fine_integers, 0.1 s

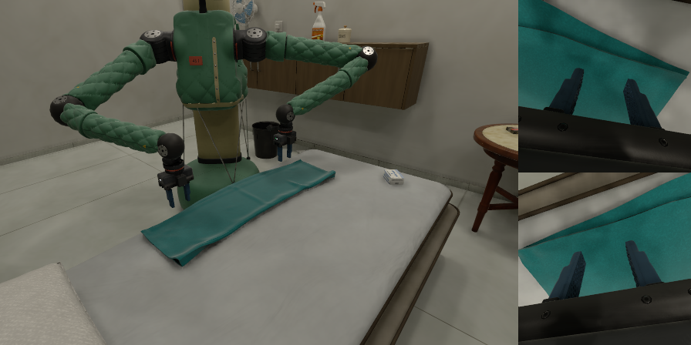R 746 -58 77, -1 0 -100, -66 75 0, 52. L 379 366 75, 0 0 -100, -65 76 0, 52. Camera 1639 200 614, -90 3 -44, 4 100 -2
74617,-5751,7655,11025,-29337,-7,5190,37885,36645,7465,10910,-29435,15,5174

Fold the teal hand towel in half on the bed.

76870,-8031,7420,11306,-29305,-47,5190,36013,38981,7327,10509,-29534,-102,5174
